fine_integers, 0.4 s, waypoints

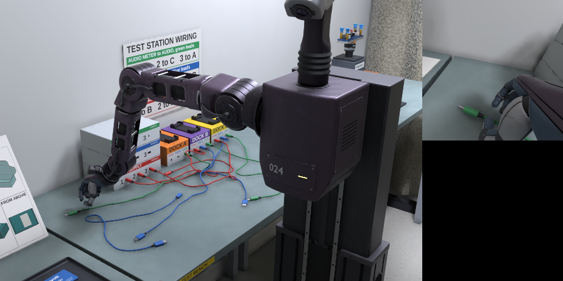R 132 -684 880, 43 -14 -89, -31 -95 0, 10, tips 14 23 90, 15 55 92, 6 36 62, -8 34 55, -18 32 50. Base. Camera 994 491 1642, -73 -58 -37, -63 78 1
13171,-68402,88022,29529,-4647,7118,969,1425,2337,9038,1459,5524,9167,556,3608,6237,-799,3372,5541,-1824,3238,5028,0,0,0

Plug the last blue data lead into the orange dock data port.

10270,-66477,90064,29556,-11289,8067,995,1408,2302,9058,1398,5528,9136,556,3610,6248,-799,3375,5549,-1813,3233,5030,-6,-2,0
